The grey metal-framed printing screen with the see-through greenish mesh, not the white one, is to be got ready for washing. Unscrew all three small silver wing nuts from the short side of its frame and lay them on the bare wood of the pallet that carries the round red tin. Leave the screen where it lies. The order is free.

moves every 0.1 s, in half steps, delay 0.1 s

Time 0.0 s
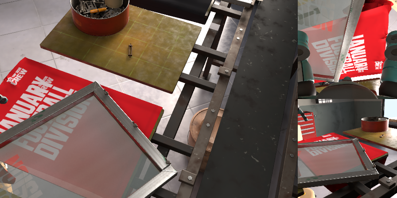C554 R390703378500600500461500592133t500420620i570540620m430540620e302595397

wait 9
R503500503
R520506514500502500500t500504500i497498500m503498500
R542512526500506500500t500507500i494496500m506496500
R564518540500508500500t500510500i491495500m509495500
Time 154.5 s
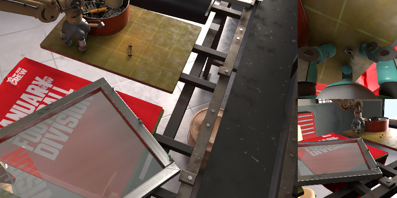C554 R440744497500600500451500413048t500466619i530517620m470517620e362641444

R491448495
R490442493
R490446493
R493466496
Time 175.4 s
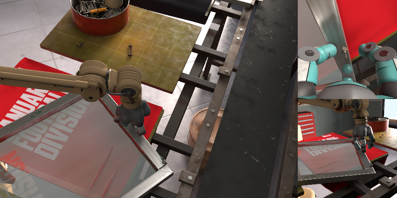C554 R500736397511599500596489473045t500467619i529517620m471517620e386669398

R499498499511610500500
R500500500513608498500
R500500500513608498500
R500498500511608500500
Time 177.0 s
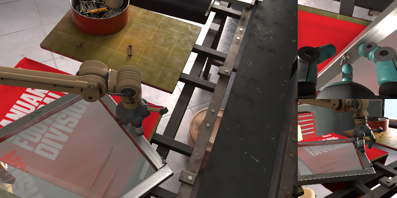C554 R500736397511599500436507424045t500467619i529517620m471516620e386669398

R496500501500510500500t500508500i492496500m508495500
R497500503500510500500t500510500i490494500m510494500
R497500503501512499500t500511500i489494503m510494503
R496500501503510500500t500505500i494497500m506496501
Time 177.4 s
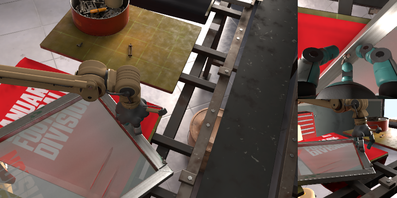C554 R499736398511599500430508429029t500475620i522513621m478512621e385667398

R496500501501510501500t500505500i494496501m506497501
R497502503500510500500t500501498i494497496m506497496
R497502503501510499500t500503497i492496495m508495494
Rt500505496i489494491m511493491
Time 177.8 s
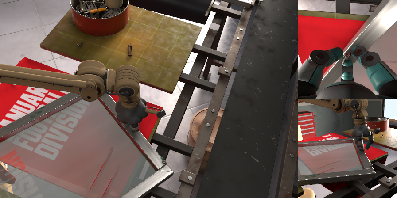C554 R498737398511599500425508434017t500481619i516509622m484509623e385666398

R504498499500490500500t500505497i490494492m510494492
R511498497496470501500
R510500496492436500500
R504500499490406499500t500498501i500500501m500500501
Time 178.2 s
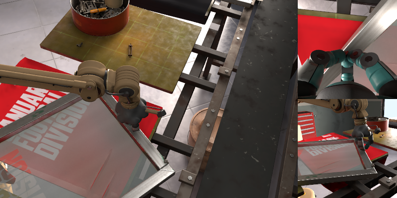C554 R500737397511599500435507425003t500485616i509505617m491505617e386670398

R500500500489392500500i502501502m498501502
R500500500489390500500
R500500500487390499500t500499501
R500500500487390499500
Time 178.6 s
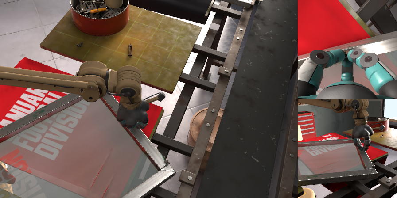C554 R500737397511599500507499400007t500483617i511506618m490506618e386669398

R499500501487390502500
R500500500487390502500i499499499
R500500500489388500500
R497498500487390499500i498499499
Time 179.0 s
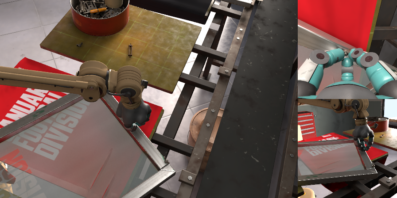C554 R500737397511599500577491437008t500483617i512507619m489506618e386670398

R497498500487390499500m501500500
R497500500487390502500
R499500499487390502500
R499500499487390499500
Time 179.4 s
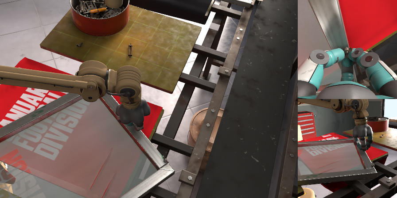C554 R500737398511599500599489513008t500483618i512507620m490506619e386670398

R499498499487390499500i498499499
R499500499486390500500
R500500497486390500500
R499500499487390502500
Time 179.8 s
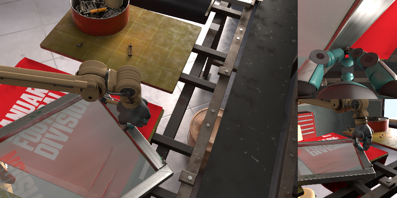C554 R500736398511599500559493581007t500483618i512507619m490506618e386669398

R500500497487390502500
R500500497487390499500
R499500499487390499500
R499500499487390499500t500501499i499499500
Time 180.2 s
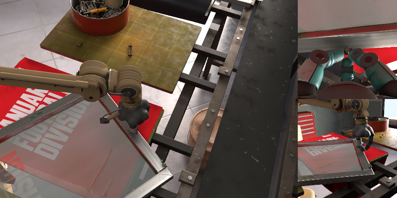C554 R500736397511599500483502598007t500482618i511507619m490506618e386669398

R500500500489390500500
R501500499487390502500
R500500500486390500500
R501500501487396499500
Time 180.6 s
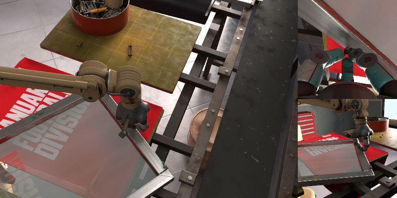C554 R500736397511599500417509555008t500482618i512507620m490506618e386670398

R501500501493434499500
hold
R500502500500496500500i498498499
hold
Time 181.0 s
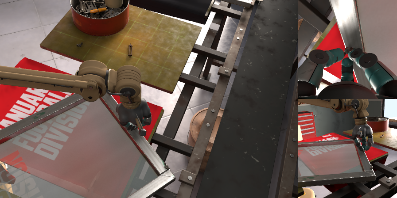C554 R500736397511599500402511518008t500482618i512507620m490506618e386670398

hold
R501500501i499499499
Rt500501500i500500499
Rt500499500i501500499m499500499
Ri502501498m498501498
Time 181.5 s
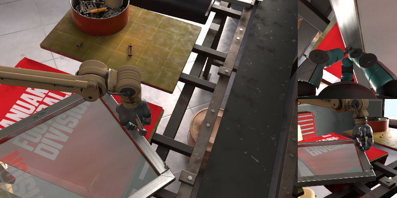C554 R500736397511599500402511518008t500482618i512507620m490506618e386670398

R501500501t500498500i503502498m497502498
R501500501503508500500
R501500501506544500500t500496500i504502498m495503500
R500498500510584501500t500492501i509505500m491505502
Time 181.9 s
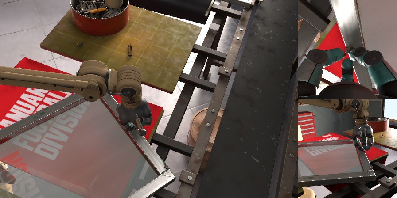C554 R500736398511599500403511524013t500480618i514508618m488507616e386670398

R500498500511606500500t500488501i513507501m487508503
R499498499511610500500i512507502m487508503
R497500500511608500500t500494501m490506502
R499500501513608501500t500497501
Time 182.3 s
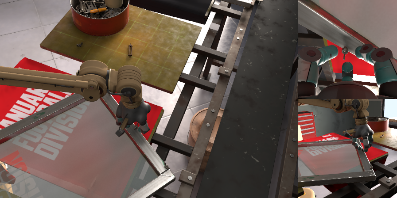C554 R500736397511599500455505589039t500469619i526515619m476514619e386670398

R500498500513610501500m496502501
R500498500511610500500
R499500499511608500500
R499498501511608500500
